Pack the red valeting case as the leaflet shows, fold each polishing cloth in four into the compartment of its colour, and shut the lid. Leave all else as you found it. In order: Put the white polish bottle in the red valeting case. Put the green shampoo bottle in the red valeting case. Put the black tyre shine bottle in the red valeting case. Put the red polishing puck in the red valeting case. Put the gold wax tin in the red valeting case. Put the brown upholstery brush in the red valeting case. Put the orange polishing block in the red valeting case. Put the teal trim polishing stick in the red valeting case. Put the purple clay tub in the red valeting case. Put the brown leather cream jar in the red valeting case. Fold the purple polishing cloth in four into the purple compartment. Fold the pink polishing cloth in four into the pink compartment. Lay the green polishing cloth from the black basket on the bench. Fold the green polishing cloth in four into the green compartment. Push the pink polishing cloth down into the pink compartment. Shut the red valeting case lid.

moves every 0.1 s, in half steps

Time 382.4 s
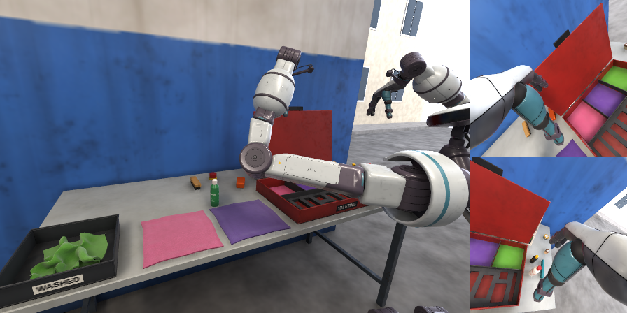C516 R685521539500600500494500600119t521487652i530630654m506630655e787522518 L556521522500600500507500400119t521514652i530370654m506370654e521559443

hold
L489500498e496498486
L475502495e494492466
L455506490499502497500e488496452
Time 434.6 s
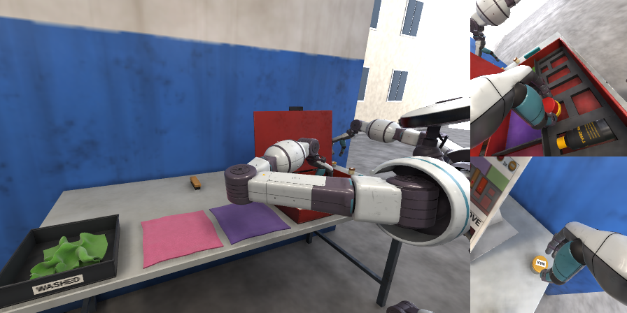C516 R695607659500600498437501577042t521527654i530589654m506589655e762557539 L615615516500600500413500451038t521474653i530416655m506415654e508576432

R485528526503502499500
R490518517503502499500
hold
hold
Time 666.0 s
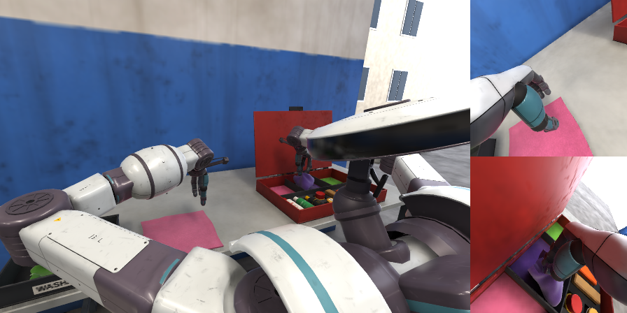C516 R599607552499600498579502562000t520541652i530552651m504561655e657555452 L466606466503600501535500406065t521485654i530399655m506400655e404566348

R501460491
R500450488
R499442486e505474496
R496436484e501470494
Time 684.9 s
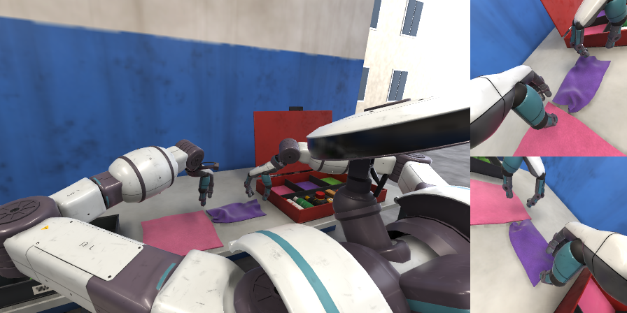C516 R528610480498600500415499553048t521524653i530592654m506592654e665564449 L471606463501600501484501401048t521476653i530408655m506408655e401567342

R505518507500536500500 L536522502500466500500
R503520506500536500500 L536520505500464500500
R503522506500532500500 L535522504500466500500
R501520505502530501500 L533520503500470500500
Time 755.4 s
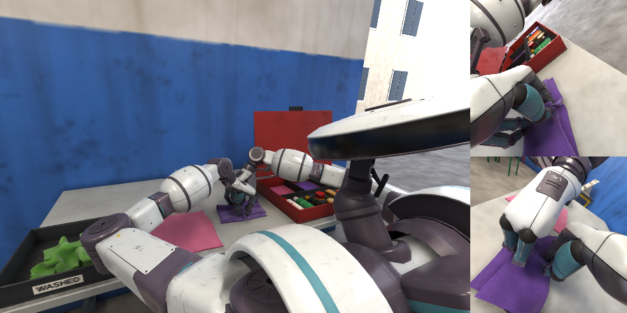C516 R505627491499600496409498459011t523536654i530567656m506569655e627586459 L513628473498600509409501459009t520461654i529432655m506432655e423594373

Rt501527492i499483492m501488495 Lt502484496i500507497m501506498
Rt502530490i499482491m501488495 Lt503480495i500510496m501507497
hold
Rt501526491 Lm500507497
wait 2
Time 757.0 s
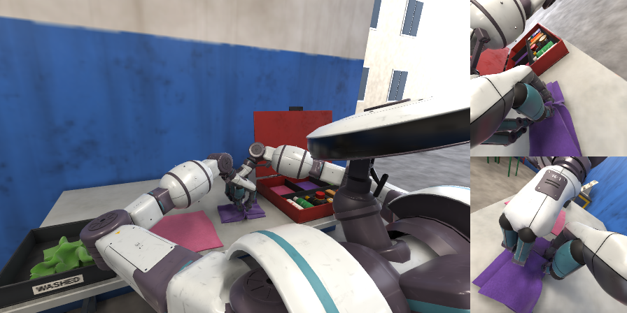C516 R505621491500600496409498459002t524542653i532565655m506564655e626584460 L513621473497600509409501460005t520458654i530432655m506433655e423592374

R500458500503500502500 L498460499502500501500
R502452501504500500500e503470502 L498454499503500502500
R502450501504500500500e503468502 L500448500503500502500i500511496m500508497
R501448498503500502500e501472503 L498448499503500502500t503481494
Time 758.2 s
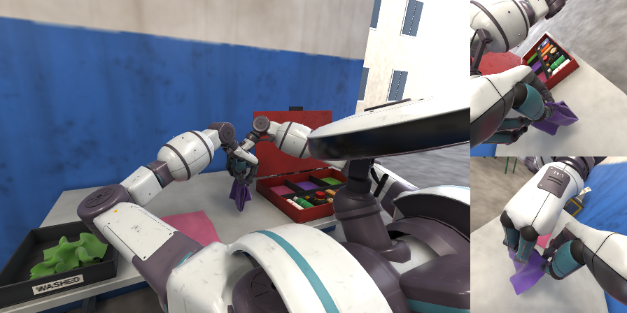C516 R505589491497600504409498460002t525541653i534565655m506563655e627568461 L513590473494599516409501460005t519458654i530433655m505433655e422575377

R500458500 L500456500502500501500
R499462502503500499500 L501462498503500502500
R499470502 L501470498
R500480500502500501500 L500478500
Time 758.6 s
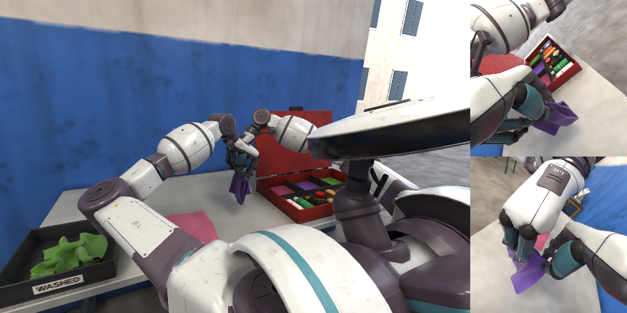C516 R505582491496600505409499459002t525541653i534565655m506563655e625565461 L513582473493598518409501460005t519458654i530433655m505433656e423571378

R502490501e503490499 L500490500
hold
hold
hold
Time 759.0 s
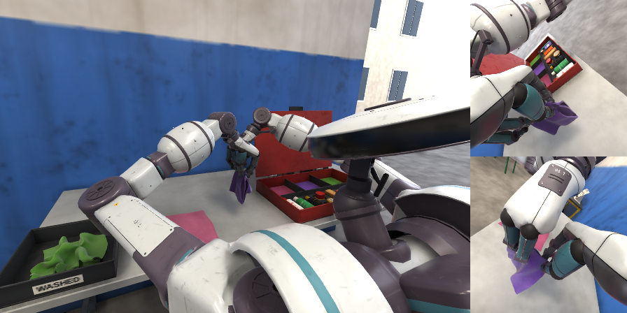C516 R505581491496600506409498459002t525541653i534565655m506563655e626563461 L513582473493598518408501460005t519458654i530433655m505433656e423570378

hold
hold
hold
hold
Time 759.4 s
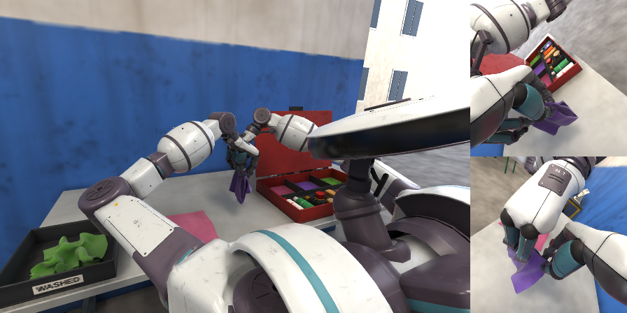C516 R505581491496600506409498459002t525541653i534565655m506563655e626564461 L513582473493598518408501460005t519458654i530433655m505433656e423570378

hold
hold
hold
hold
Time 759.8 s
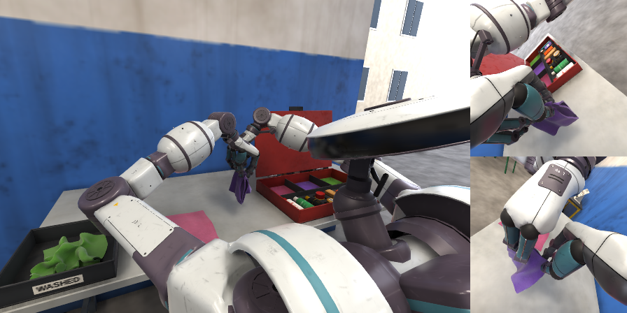C516 R505581492496600506409498459002t525541653i534565655m506563655e626564461 L513582473493598518408501460005t519458654i530433655m505433656e423570378

hold
hold
hold
B501497500
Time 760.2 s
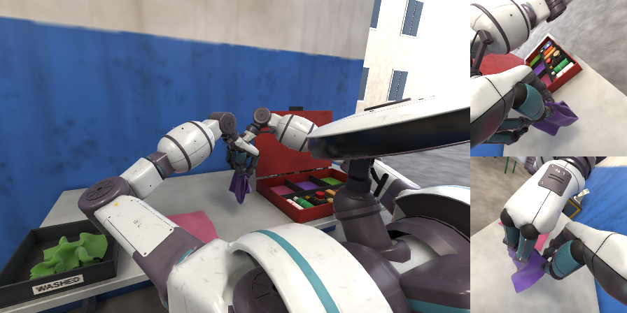C516 R505581492496600506409498459002t525541653i534565655m506563655e626564461 L513582473493598518408501460005t519458654i530433655m505433656e423570378

B502492500
B503487500
B504483500
B504480500
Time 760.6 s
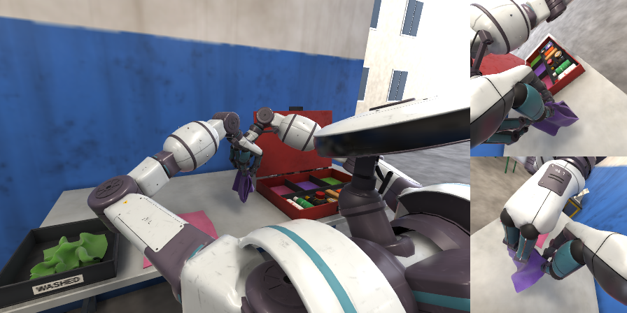C516 R510581495496600506409499459002t525541653i534565655m506563655e630563464 L518582477493598518408501460005t519458654i530433655m505433656e427570381

B505476500
B506472500
B507469500
B508467500
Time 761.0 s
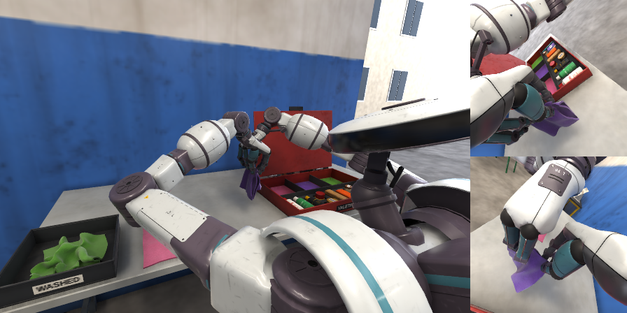C516 R520581502496600506409499459002t525541653i534565655m506563655e639563471 L528582484493598518408501460005t519458654i530433655m505433656e436570388

B508465499
B508463499
R500500500 B509462500
B509461500
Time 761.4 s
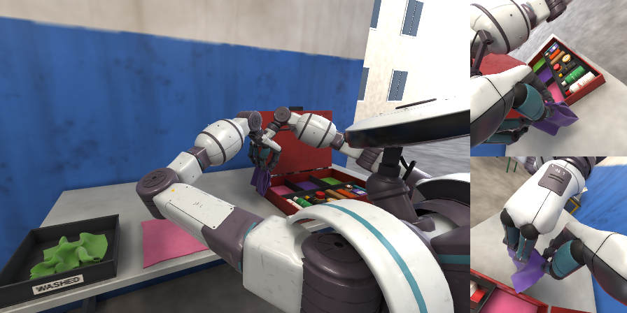C516 R533581512496600506409498459002t525541653i534565655m506563655e652564480 L541582494493598518408501460005t519458654i530433655m505433656e449570398

B509461500
B509462500
B508463500
B508464500
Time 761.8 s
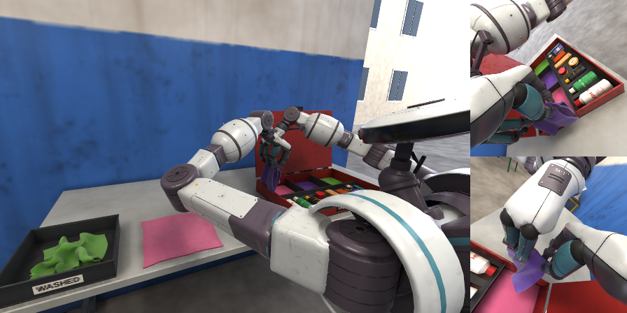C516 R546582522496600506409498459002t525541653i534565655m506563655e665564490 L554582504493598518408501460005t519458654i530433655m505433656e463570408

B507466500
B507469500
B506472499
B506475500
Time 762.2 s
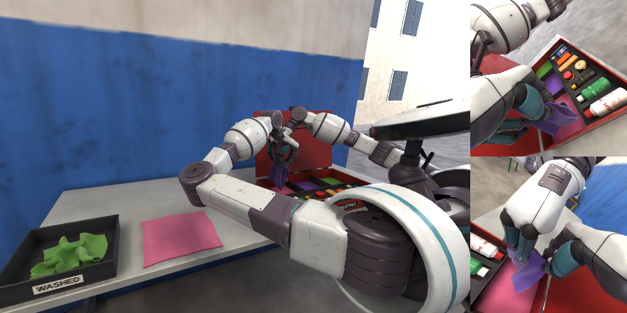C516 R557582530496600506409498460002t525541653i534565655m506563655e677564498 L565582512493598518408501460005t519458654i530433655m505433656e474570416

B505479500
B504483500
B503487500
B502492500
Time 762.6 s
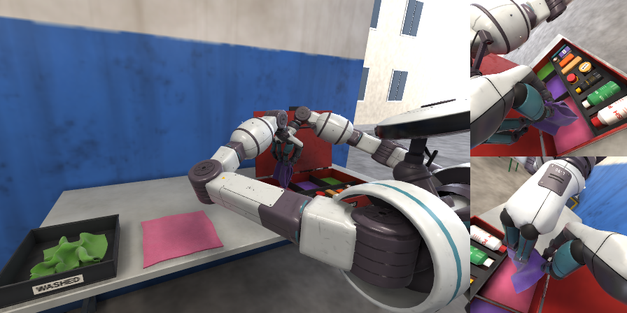C516 R563581534496600506409498459002t525541653i534565655m506563655e683564503 L571582516493598518408501460005t519458654i530433655m505433656e480570421

hold
hold
hold
hold
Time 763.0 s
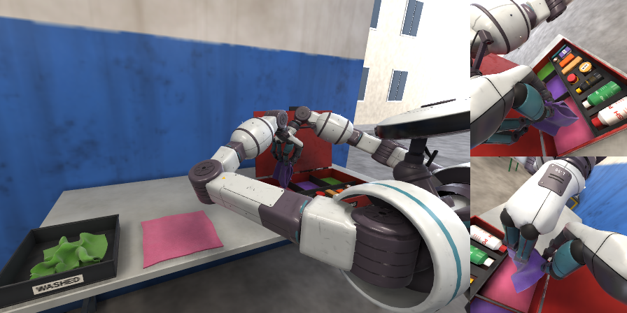C516 R562581534496600506409498459002t525541653i534565655m506563655e684564503 L570582516493598518408501460005t519458654i530433655m505433656e481570421

hold
hold
R500500500 L500500500
hold
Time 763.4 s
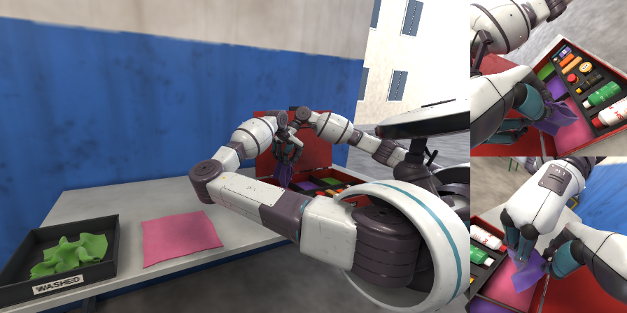C516 R563581534496600506409498460002t525541653i534565655m506563655e684564503 L571582516493598518408501460005t519458654i530433655m505433656e481570421

hold
hold
hold
hold
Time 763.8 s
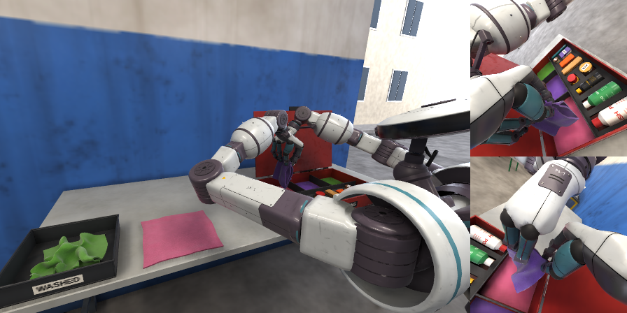C516 R563581534496600506409498460002t525541653i534565655m506563655e684564503 L571582516493598518408501460005t519458654i530433655m505433656e481570421

hold
R498506503 L498506503
R497512510 L497512510
R497520517 L498520515
R498526520 L498526520
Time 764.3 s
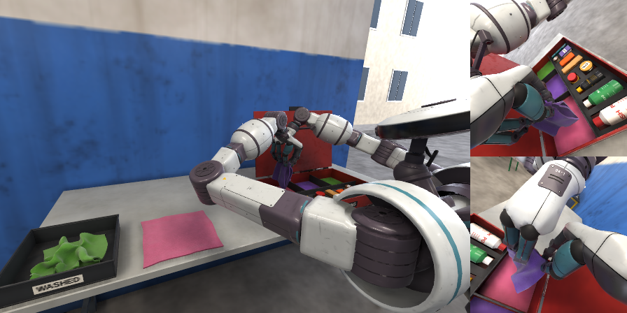C516 R562584536496600506409498459002t525541653i534565655m506563655e683565503 L570584518493598518408501460005t519458654i530433655m505433656e481572422

R500532523 L499532525
R503534527 L503532527
R507534527 L507534527
R513532526 L513534526
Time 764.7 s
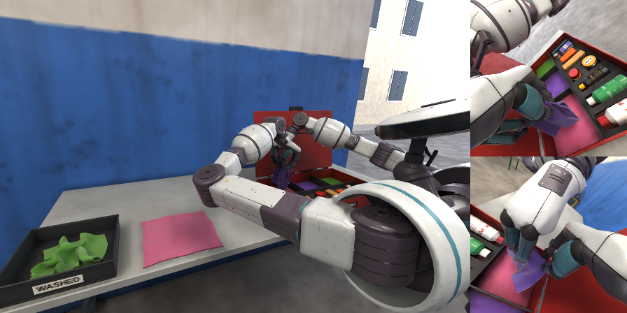C516 R563591541496600505409498459002t525541653i534565655m506563655e682568504 L571591523493598517408501460005t519458654i530433655m505433656e484575424

R518532522e513510498 L520532521
R524530518 L525528517502498501500
R530524515 L530524515e515504513
R535520515 L536520514e518502517
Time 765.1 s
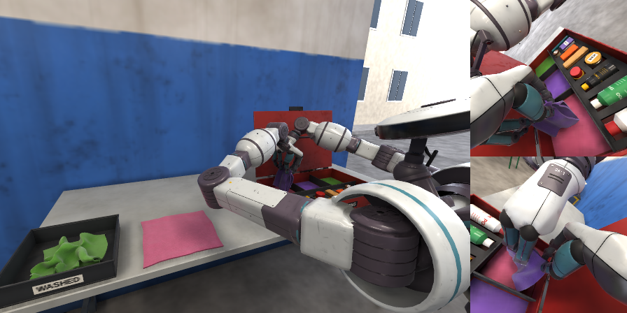C516 R567597545496600506409498459002t525541653i534565655m506563655e685571503 L576597527493598518409501459005t519458654i530433655m505433656e487578427

R537518516 L536516514e520504518
R538520517 L538518515e521508519
R537518516 L537516516e523506520
R537520516 L535518515e523506520
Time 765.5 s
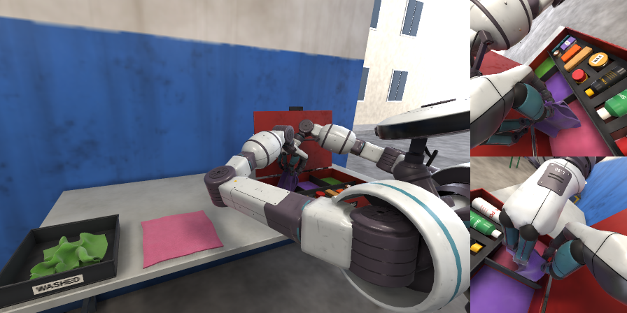C516 R575601549496600506409498460002t525541653i534565655m506563655e691573502 L584601531493598518409501459005t519458654i530433655m505433656e492579432

R537518516 L535518515e524506518
R535518515 L535518515e524506518
R535520515 L537520516e524508518
R536522518 L535522515e524508518
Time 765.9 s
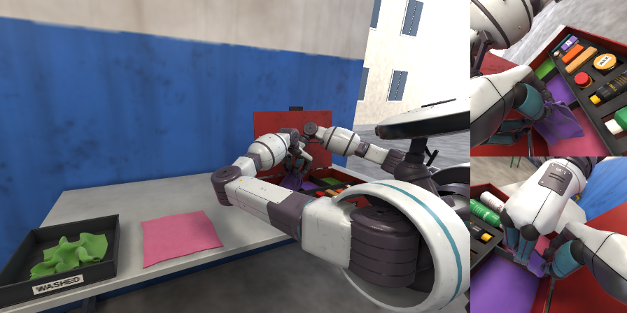C516 R582604552496600506409498459002t525541653i534565655m506563655e696575501 L590604534493598518409501459005t519458654i530433655m505433656e498580436

R534520517 L535520515e525508517
R535520515 L534520513e523508516
R535520515 L536520514e523508516
R535522515 L535522515
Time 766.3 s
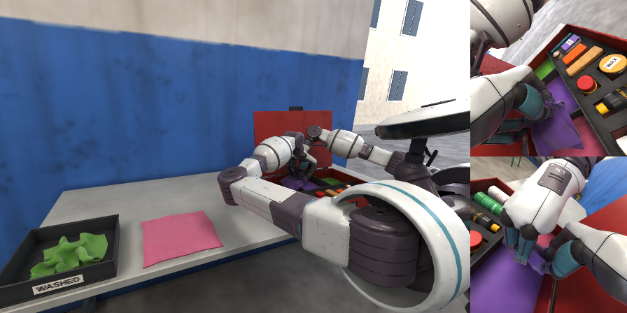C516 R590609555496600506409498459002t525541653i534565655m506563655e700577500 L599609537493598518409501459005t519458654i530433655m505433656e503582440

R537522516 L535520515
R537520516 L535520515
R537518516 L537518516
R535518515 L537518516
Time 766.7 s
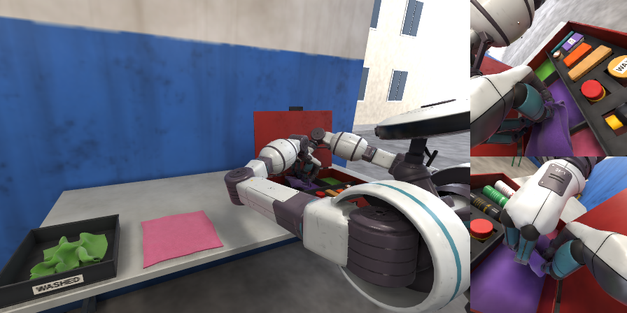C516 R598614559496600506409498460002t525541653i534565655m506563655e704580498 L606614541493598518409501459005t519458654i530433655m505433656e509584444

R537518516e517500494 L537518516
R538516517 L537516516
R538514517 L537514516
R538514517 L537512516
